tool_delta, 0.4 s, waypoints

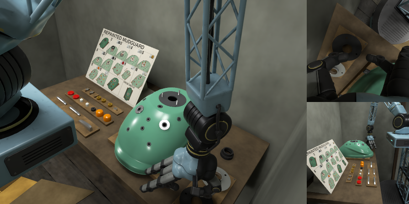R 138 570 369, -1 100 0, -98 -1 20, 45, tips 0 -36 158, 30 123 159, 0 32 160, -30 123 159. Base. Camera 626, 4 57 82, 100 -7 0

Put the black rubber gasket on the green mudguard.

R500500504500500500496t500502500i500502498r500502498
